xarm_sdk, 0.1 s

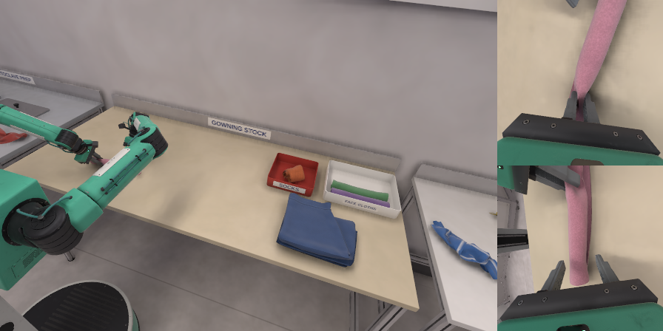R 637 -30 60, -45 18 -87, 89 14 -43, 60. L 605 130 27, 46 -14 -87, -88 -14 -45, 13. Base. Camera -225 -852 901, 76 18 -62, 28 -96 7
right.set_servo_cartesian([637.0, -29.8, 60.5, -153.9, -13.1, 92.6])
right.set_gripper_position(463)
left.set_servo_cartesian([604.7, 130.0, 26.7, -153.0, -11.0, -86.3])
left.set_gripper_position(98)
base.move(0.0, 0.0, 0.0)

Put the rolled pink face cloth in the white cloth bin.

right.set_servo_cartesian([641.8, -32.5, 69.4, -166.3, -13.8, 95.5])
right.set_gripper_position(487)
left.set_servo_cartesian([605.0, 129.4, 27.2, -158.3, -11.4, -85.3])
left.set_gripper_position(64)
